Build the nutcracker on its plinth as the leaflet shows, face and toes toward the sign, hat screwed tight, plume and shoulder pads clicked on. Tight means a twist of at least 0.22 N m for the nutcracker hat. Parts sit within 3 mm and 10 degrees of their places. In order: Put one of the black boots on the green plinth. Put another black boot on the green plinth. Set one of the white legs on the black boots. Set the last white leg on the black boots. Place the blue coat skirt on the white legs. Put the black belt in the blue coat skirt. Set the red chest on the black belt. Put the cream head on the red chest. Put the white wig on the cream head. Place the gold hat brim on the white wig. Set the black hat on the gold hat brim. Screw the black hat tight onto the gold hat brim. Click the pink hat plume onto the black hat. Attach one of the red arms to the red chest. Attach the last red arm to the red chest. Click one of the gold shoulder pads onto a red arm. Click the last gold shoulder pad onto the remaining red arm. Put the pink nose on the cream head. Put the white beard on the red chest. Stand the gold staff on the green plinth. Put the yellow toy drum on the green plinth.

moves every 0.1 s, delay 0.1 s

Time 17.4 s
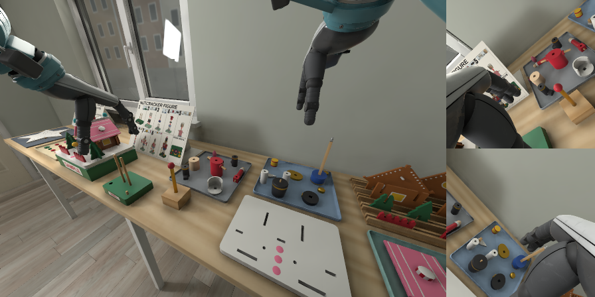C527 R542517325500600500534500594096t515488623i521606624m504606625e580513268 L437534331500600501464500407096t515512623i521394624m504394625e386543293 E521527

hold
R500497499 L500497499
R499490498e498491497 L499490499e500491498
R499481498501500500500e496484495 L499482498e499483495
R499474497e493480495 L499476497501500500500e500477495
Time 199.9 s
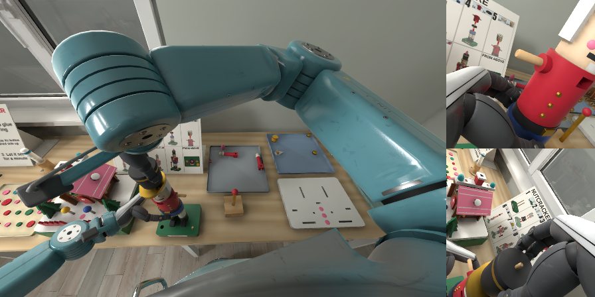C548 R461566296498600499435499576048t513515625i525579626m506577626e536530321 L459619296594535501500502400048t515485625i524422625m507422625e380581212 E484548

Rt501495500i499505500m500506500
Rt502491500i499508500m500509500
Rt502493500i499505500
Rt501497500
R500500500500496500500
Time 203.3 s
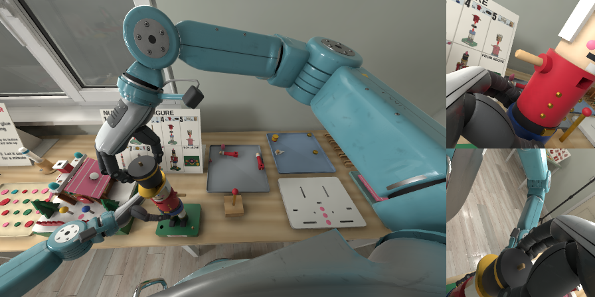C548 R460564295501600500418501442044t515517624i524577626m506575625e547528323 L459618296594535500500502400048t515485625i524422625m507422625e380580212 E484548

R500499499500548501500t502520496m500490497
R500499499500547500500t502519496i498489498
R500499499500548500500t502519497m500491498
R500500500500550500500
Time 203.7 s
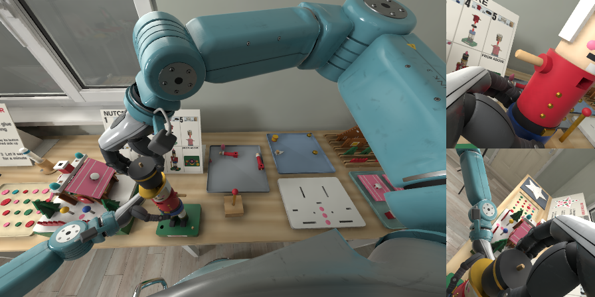C548 R460565295501600500401501510045t514515624i525577626m507575625e552515320 L459618296594535500500502400048t515485625i524422625m507422625e380580212 E484548

R499500500500551500500t503522496m500490497
R499499500500543500500t503524495i498489498 Lt503478495m499511498
R500499500501523500500
Ri498488498
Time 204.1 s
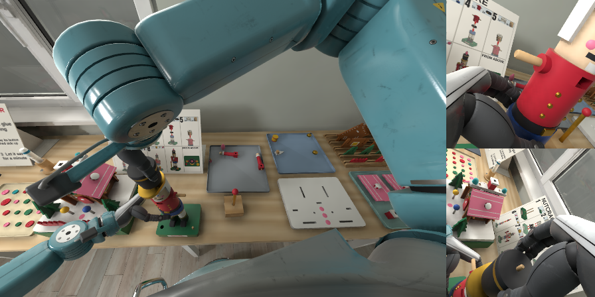C548 R460565296500600499430500572045t514515624i524577625m507575625e541504313 L459618296594535501500502400048t515485625i524422625m506422625e380580212 E484548

R501500500500501500500t504525495m499489497
hold
hold
Rt502514498i499493499m500494499
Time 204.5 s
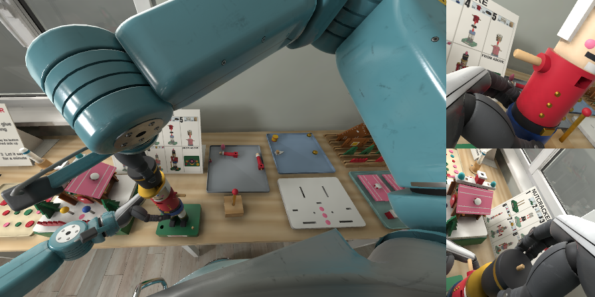C548 R460565296500600500435500576045t515515624i524577625m506575625e539503312 L459618296594535501500502400048t515485624i524422625m506422626e380580212 E484548

Rt500501500i500499500m501500500
Rt500499500i500501500m501501500
Rt500499500i500501500m500502500
Rt500499500i500502500m500502500 L500500500
Rt500498500i500503500m500503500
Rt500493500i500508500m500509500
Rt500492500i500508500m500510500
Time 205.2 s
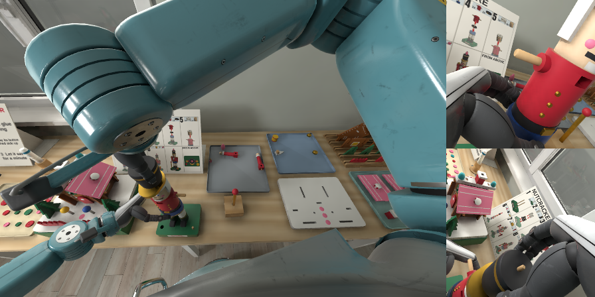C548 R460565296500600500435500576053t515512625i524581626m506579626e540503312 L459618296594535501500502400048t515485624i524422626m506422626e380580212 E484548

Rt500494500
hold
R499499499500490500500t501500500
R499499498500470500500e521512513
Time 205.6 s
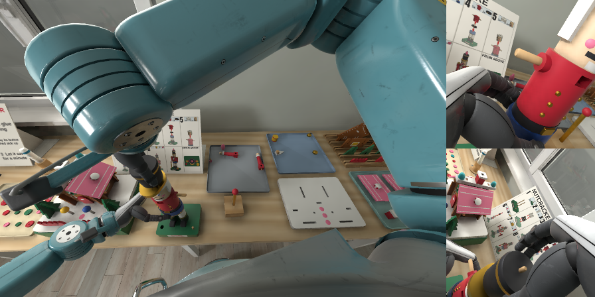C548 R460565295500600500434500575067t514505625i524588626m506588626e540503312 L459618296594535501500502400048t515485624i524422626m506422626e380580212 E484548

R500499499500455500500
R501499500499450500500
R500500500499451500500
R499500500500453501500
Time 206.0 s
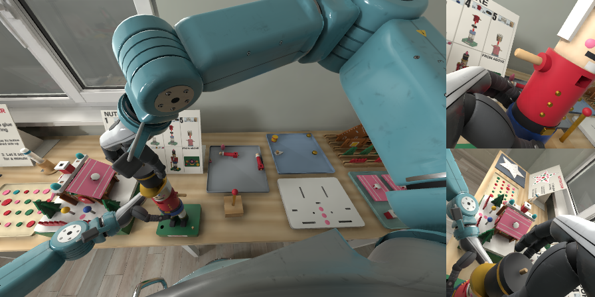C548 R460565295501600500404501529067t515506625i524588626m506588626e549512319 L458619296594535501500502400048t515485624i524422626m506422626e380581212 E484548

R500500501500453501500
R500500501500452500500
R500500500500450500500
R499500500500448500500
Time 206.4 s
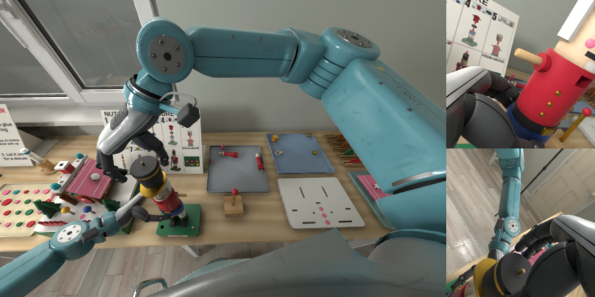C548 R460565295500600500412500452067t515506625i524588626m506588626e550526323 L459619296594535501500502400048t515485624i524422626m506422626e380581212 E484548

R500500500500447500500
R500500499500446500500
R500501499500447500500t500501500i500499500m500498500e456493483
R500501499500464500500t500507500i500493500m500493500e469482486
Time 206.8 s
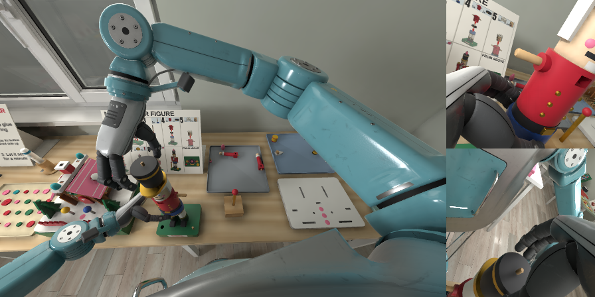C548 R460565294500600498472498404067t515506625i524588626m506588626e534535320 L459619296594535501500502400048t515485624i524422626m506422626e380581212 E484548

R500499500501486500500t500511500i500489500m500488500
Rt500511500i500489500m500488500
Rt500509500i500495500m500495500
Rt500500499
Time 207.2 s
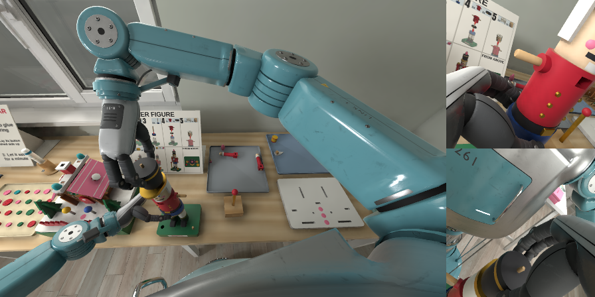C548 R460565294500600499493499400049t515513625i524578626m506577626e526532317 L458620297594535501500503400048t515485624i524422626m506422626e380582212 E484548

Rt500511498i499495499m500495498
Rt501521496i499489498m500489497
Rt502527495i498487498m500487496
R500500500t502525495
R500500500500501500500t502527494i498486497m500486496
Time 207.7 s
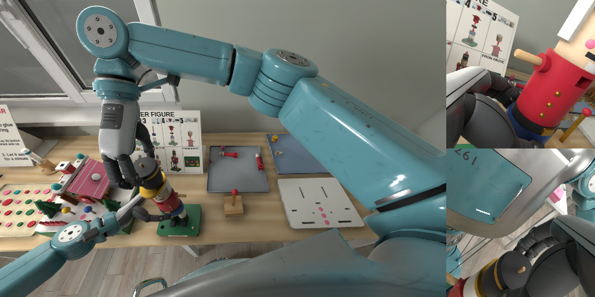C548 R460566294500600499493499400047t516515624i524576625m506576625e527532317 L458620296594535501500503400048t515485624i524422626m506422626e381581212 E484548

R500500501501517500500e517495507
R500500501501538500500
R502500501500551500500e546487513
R502500501500554500500
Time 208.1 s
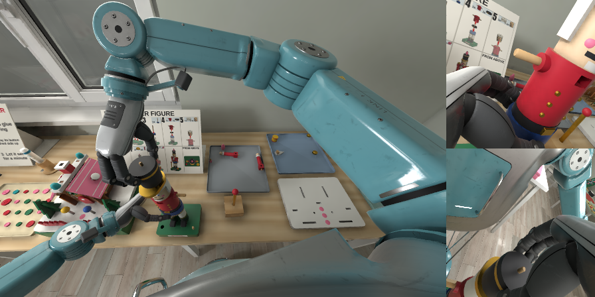C548 R460565294500600500458500409046t515515624i524576625m506576625e534529320 L459619296594535501500502400048t515485624i524422626m506422626e380581212 E484548

R501500500500553500500e541471502
R500500500500552500500
R500500500500549501500 Lt503478496i498511498
R500500500500545501500e510449480
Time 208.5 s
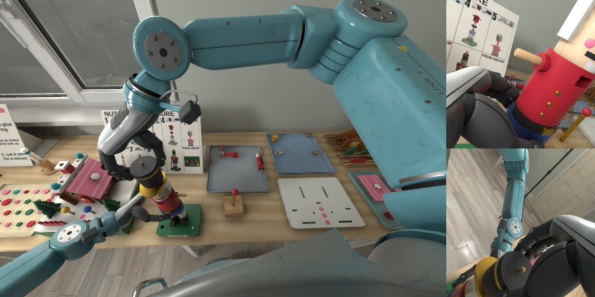C548 R460565295501600500406501465046t515514624i524576625m506576625e551518321 L459619296594535501500502400048t515485624i524422626m506422626e380581212 E484548

R500500500500543500500t502526495i499487498m500487497
R500500499500543500500
R500500499500543500500
R500500500500546499500e474467467
